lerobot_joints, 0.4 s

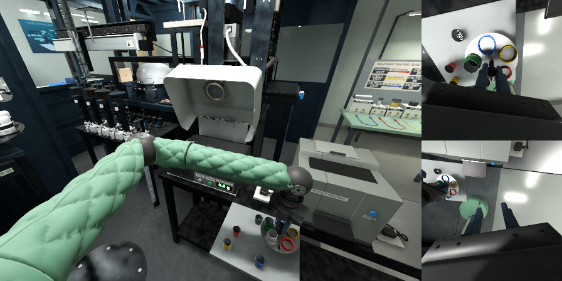R joints 105 92 -78 129 -72 111 -135, 462 -515 1174, 0 1 -100, -8 -100 -1, 41. L joints 85 5 -96 109 83 -85 57, 530 -240 876, 0 0 -100, -73 -69 0, 17. Torso joints 630. Base. Head 2 28. Camera 146 0 1420, 88 4 -47, 4 -100 0
{"right_j1.pos": 105.3, "right_j2.pos": 92.1, "right_j3.pos": -77.8, "right_j4.pos": 129.1, "right_j5.pos": -72.0, "right_j6.pos": 111.1, "right_j7.pos": -134.8, "right_grip.pos": 37, "left_j1.pos": 85.2, "left_j2.pos": 5.3, "left_j3.pos": -96.2, "left_j4.pos": 108.5, "left_j5.pos": 83.2, "left_j6.pos": -84.9, "left_j7.pos": 57.3, "left_grip.pos": 16, "t1.pos": 629.8, "forward.pos": 0.0, "left.pos": 0.0, "turn_left.pos": 0.0, "pan.pos": 2.2, "tilt.pos": 27.8}

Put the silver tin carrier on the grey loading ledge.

{"right_j1.pos": 105.3, "right_j2.pos": 92.1, "right_j3.pos": -77.8, "right_j4.pos": 129.2, "right_j5.pos": -72.0, "right_j6.pos": 111.1, "right_j7.pos": -134.8, "right_grip.pos": 37, "left_j1.pos": 82.3, "left_j2.pos": 5.2, "left_j3.pos": -99.0, "left_j4.pos": 107.0, "left_j5.pos": 79.4, "left_j6.pos": -82.9, "left_j7.pos": 54.7, "left_grip.pos": 1, "t1.pos": 630.0, "forward.pos": 0.0, "left.pos": 0.0, "turn_left.pos": 0.0, "pan.pos": 2.2, "tilt.pos": 28.0}
